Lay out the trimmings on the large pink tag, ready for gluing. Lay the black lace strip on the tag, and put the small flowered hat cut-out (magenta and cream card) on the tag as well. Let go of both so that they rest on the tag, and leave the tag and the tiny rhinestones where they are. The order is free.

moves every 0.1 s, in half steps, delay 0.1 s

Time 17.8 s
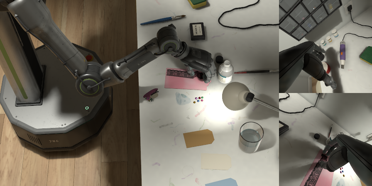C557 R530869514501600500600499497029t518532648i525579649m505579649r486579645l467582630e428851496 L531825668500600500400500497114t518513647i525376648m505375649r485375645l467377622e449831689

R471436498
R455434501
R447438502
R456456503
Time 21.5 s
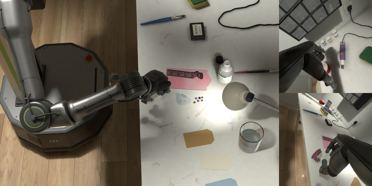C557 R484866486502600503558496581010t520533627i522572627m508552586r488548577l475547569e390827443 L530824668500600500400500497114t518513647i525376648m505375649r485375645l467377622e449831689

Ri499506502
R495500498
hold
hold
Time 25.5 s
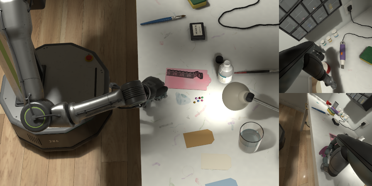C557 R482876488501600503553497585002t520540628i522568630m508551588r488548578l474547571e389834449 L530824668500600500400500497114t518513647i525376648m505375649r485375645l467377622e449831689

Rt501503499i501497499
Ri500497499m500500496r500500496l501501497
Rm500500496r500500497l501501497
Rt500503499i500497499m500500496r500500497l500501497
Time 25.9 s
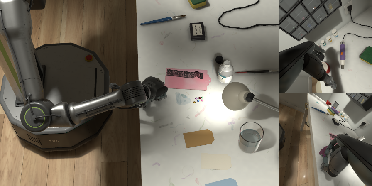C557 R482876488501600503553497585001t521540627i522567629m508552583r488548574l475547567e389834449 L530824668500600500400500497114t518513647i525376648m505375649r485375645l467377622e449831689

Rt500504499m500500496r500501497l500500497
hold
Rm500501498r500501498l500501498
hold
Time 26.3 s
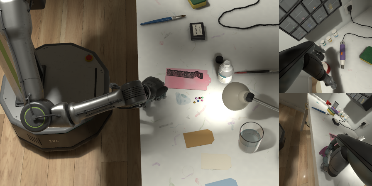C557 R482876488501600503553497585001t521540627i522567629m508552578r489549570l474548563e389834449 L530824668500600500400500497114t518513647i525376648m505375649r485375645l467377622e449831689

Rm500501499r499501498
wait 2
R498492501
R499486503
R499476503
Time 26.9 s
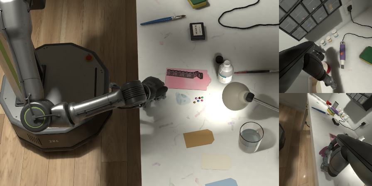C557 R482875487501600503553497585002t521541628i522567629m508553577r488549568l474549562e389833448 L531824668500600500400500497114t518513647i525376648m505375649r485375645l467377622e449831689

R497470503
R497464503
R496462501
R498472501
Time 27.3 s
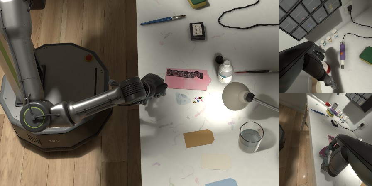C557 R482870488501600503553497585001t521541628i522567629m508553577r488549568l474549562e390830446 L530824668500600500400500497114t518513647i525376648m505375649r485375645l467377622e449831689

hold
R499494503
hold
hold
R507494506500508500500
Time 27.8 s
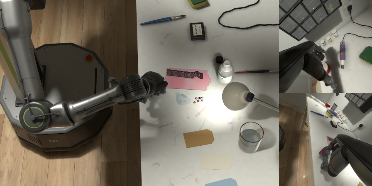C557 R482868488501600503553497585001t521541628i522567629m508553577r488549568l474549562e390829445 L531824668500600500400500497114t518513647i525376648m505375649r485375645l467377622e449831689

R518492512500516500500
R529490519499524498500
R535490523499528498500
R542490524499532498500
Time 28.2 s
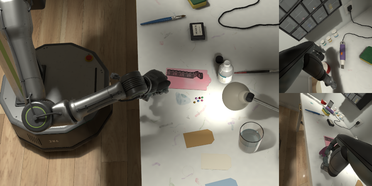C557 R487867490501600503563497577001t521541627i522567629m508553577r488549568l474549562e393831447 L531824668500600500400500497114t518513647i525376648m505375649r485375645l467377622e449831689

R545492527500534500500i500496499r500501500
R550496529500538500500
R551500531499540498500
R551500531499540498500
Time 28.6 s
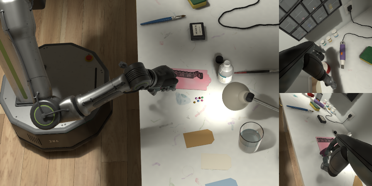C557 R496867495501600502579497561001t521541628i522566630m508553577r488550568l474549562e398837454 L531824668500600500400500497114t518513647i525376648m505375649r485375645l467377622e449831689

R549502532499538498500
R547502531499536498500
R544504530499534498500
R538508526498530501500
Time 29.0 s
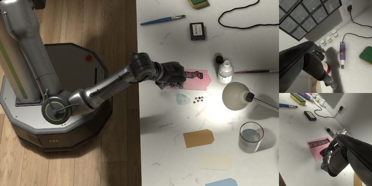C557 R505867500502600502591497541001t521541628i522566630m508553577r488550568l474549562e405844464 L531824668500600500400500497114t518513647i525376648m505375649r485375645l467377622e449831689

R532516522499526503500
R521524515497516503500
R512532508496508506500
R504530505
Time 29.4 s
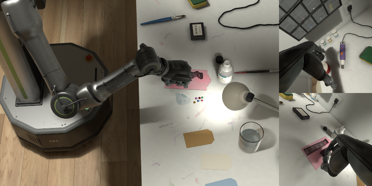C557 R509872503500600501595500530001t521541628i522566630m508553577r488550568l474549562e409849473 L531824668500600500400500497114t518513647i525376648m505375649r485375645l467377622e449831689

R501524502497502503500
R498514501
hold
hold
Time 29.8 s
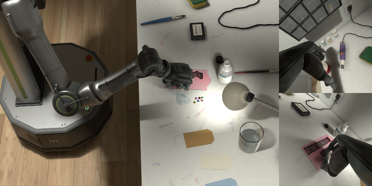C557 R510875503498600500596502529001t521541628i522566629m508553577r488550568l474549562e409850475 L530824668500600500400500497114t518513647i525376648m505375649r485375645l467377622e449831689

hold
Rt500499500i500502500m500500502r500500502l501500502
Rt500493501i499511500m500499506r500500504l500500504
Rt499489501i498517500m499499510r500496506l500499503
Rt499488501i498514500r500498507l501497504
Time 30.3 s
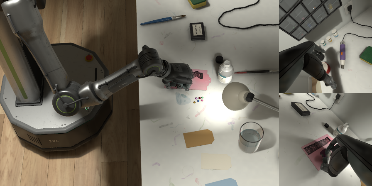C557 R510875503498600500596502529012t520534628i521576629m508552583r488549573l474548566e409850475 L531825668500600500400500496114t518513647i525376648m505375649r485375645l467377622e449831689

Rt499492500m500500505r500499506l501498505
Rt500497499r500500502l501499503
Ri500501500r500501501l500500502
hold
R498498501
R498500501
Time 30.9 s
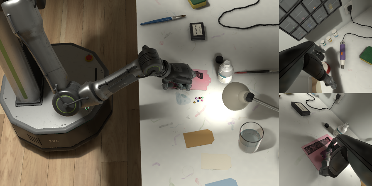C557 R510875503498600500596502529022t520527628i520584629m508552588r488548578l474546571e409850475 L530824668500600500400500497114t518513647i525376648m505375649r485375645l467377622e449831689

R498502501
R498504501
hold
R498502501501500502500
Ri500501501
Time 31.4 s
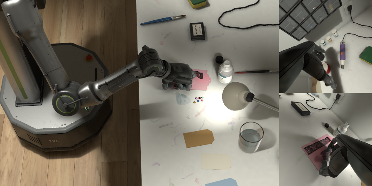C557 R510876503498600500596501529022t520527628i520583628m508552588r488548578l474546571e409850475 L530824668500600500400500497114t518513647i525376648m505375649r485375645l467377622e449831689

Ri500501502
hold
R498498501500500500500i499501502
R498494501
R497490499
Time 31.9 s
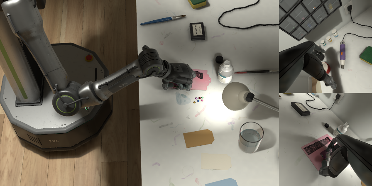C557 R510875503498600500596502529022t520527628i520583630m508552588r488548578l474546571e409850475 L530824668500600500400500497114t518513647i525376648m505375649r485375645l467377622e449831689

R497478499i500502501
R498466501i500501500
R496448501i500500499
R494434500i500499499
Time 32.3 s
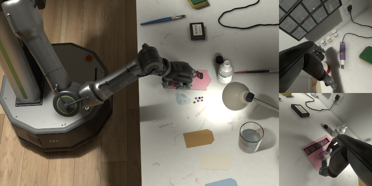C557 R510870503498600501596502529023t520527628i520585630m508552588r488548578l474546571e411848473 L531824668500600500400500497114t518513647i525376648m505375649r485375645l467377622e449831689

R482422498
R470416501
R466422501
R468436500
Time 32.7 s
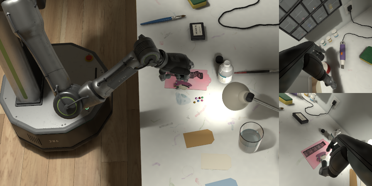C557 R506857503499600500596501529022t520527628i520584630m508552588r488548578l474546571e413842466 L530824668500600500400500497114t518513647i525376648m505375649r485375645l467377622e449831689

R478460500
hold
hold
hold
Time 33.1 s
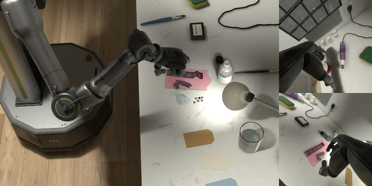C557 R503852503498600500596502529022t520527628i520584630m508552588r488548578l474546571e413839463 L530824668500600500400500497114t518513647i525376648m505375649r485375645l467377622e449831689

R499500498500508500500t500501500i500498500
R501504493499516498500t501505500i501495500
R503514490499526496500
R504526488500530494500t500504500i500496500
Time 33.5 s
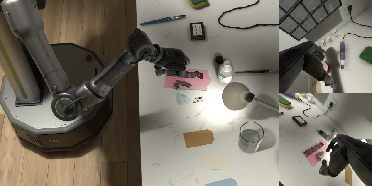C557 R504853502499600500598501521017t521531628i521580630m508552588r488548578l474546571e412840464 L530824668500600500400500497114t518513647i525376648m505375649r485375645l467377622e449831689

R504542488500530494500i500498500
R504556490500528494500t500501500
R503560490499524496500t500501499i501496498m500500499r500500499
R501554493499518496500t500499500i500499500m499500500r500499500
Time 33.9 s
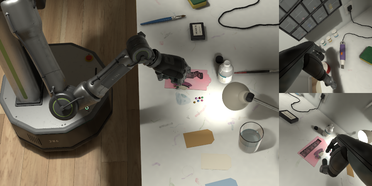C557 R505862499502600501600498504013t520533628i521577629m508552588r488548578l474546571e407847470 L530824668500600500400500497114t518513647i525376648m505375649r485375645l467377622e449831689

R499534498t500500501i500501501m500500501
Rt500500501m500500501r500500501
Ri500501500
hold
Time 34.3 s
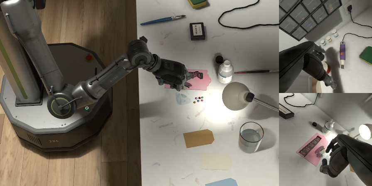C557 R505867499503600500600497500013t520534628i521578630m507552589r488548579l474546571e405850473 L530824668500600500400500497114t518513647i525376648m505375649r485375645l467377622e449831689

hold
R506514510
R514532518500502500500
R514542520
R510540513
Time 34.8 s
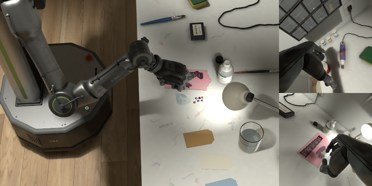C557 R507870501503600500600497499013t520534628i521578630m507552589r488548579l474546571e405852476 L530824668500600500400500497114t518513647i525376648m505375649r485375645l467377622e449831689

R502526506499500498500
hold
hold
hold
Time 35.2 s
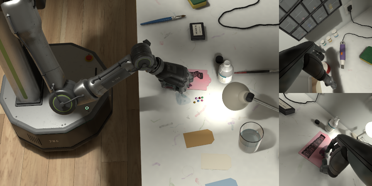C557 R508875502503600500600497499013t520534628i521578630m507552589r488548579l474546571e404855480 L530824668500600500400500497114t518513647i525376648m505375649r485375645l467377622e449831689

hold
R499500503
R499502503
R499506503
R498508501
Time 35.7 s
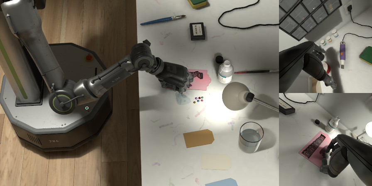C557 R508876502503600500600497499013t520534628i521578629m507552589r488548579l474546571e404855481 L530824668500600500400500497114t518513647i525376648m505375649r485375645l467377622e449831689

R498508501
R498496501
R498496501i499500501
hold
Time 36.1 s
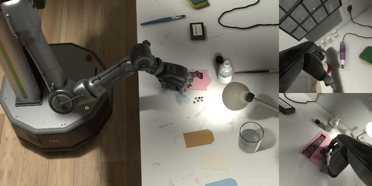C557 R508876502503600500600497499013t520534628i521578629m507552588r488548579l474546571e404855481 L530825668500600500400500496114t518513647i525376648m505375649r485375645l467377622e449831689

hold
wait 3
Rt500504500i500496500
Rt500505500i500495500
Ri500495500
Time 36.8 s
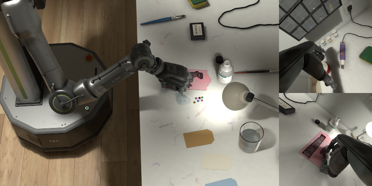C557 R508875502504600500600496499010t520536628i521576630m507551588r488548579l474546571e404855481 L530824668500600500400500497114t518513647i525376648m505375649r485375645l467377622e449831689

Ri500495500
Rt500501500i500495500
Rt500502500i500495500
Rt500503500i500495500
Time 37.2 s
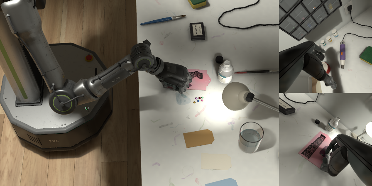C557 R508875502504600500600496499004t520539628i521570630m507551588r488548579l474546571e404855481 L530824668500600500400500497114t518513647i525376648m505375649r485375645l467377622e449831689

Rt500500499i500499499
Rt501502498i501497498m500500498r500500498l501501499
Rt501502498m500500496r500500496l501501497
Rt501503499i501496499
